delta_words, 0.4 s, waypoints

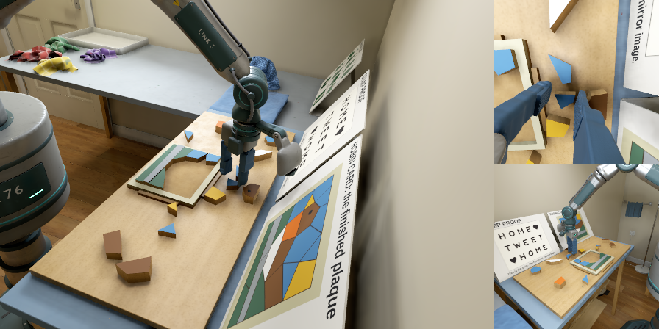R 30 504 643, 0 100 0, 77 0 -64, 42. Camera 554, 5 58 81, 100 -9 0

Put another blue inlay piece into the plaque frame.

R left 1 down 19
